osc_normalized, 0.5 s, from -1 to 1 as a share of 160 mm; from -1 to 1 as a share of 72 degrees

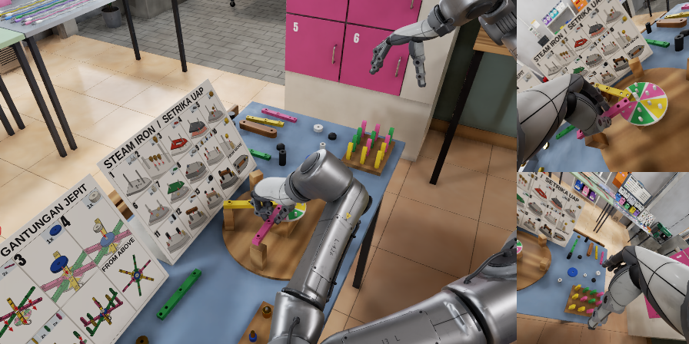R 511 -120 328, 0 0 -100, 100 0 0, 104, tips 9 -10 133, 25 112 135, 7 113 135, -11 113 131. L 565 285 112, 7 1 -100, -98 -18 -7, 10, tips 16 -37 133, 25 -63 135, 8 -63 135, -11 -47 60. Base. Camera 146 769 804, 52 -55 -66, -74 -67 -2

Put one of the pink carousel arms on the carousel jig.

[0.000, 0.000, 0.000, 0.000, 0.000, 0.000, -1.00, 0.000, 0.000, 0.000, 0.000, 0.000, 0.000, 0.000, 0.000, 0.000, 0.000, 0.000, 0.000, 0.005, 0.000, -0.042, 0.000, -0.004, 0.005, 1.00, 0.000, 0.000, 0.000, 0.000, 0.000, 0.000, 0.000, 0.000, 0.000, 0.000, 0.000, 0.000, 0.000, 0.000, 0.000]
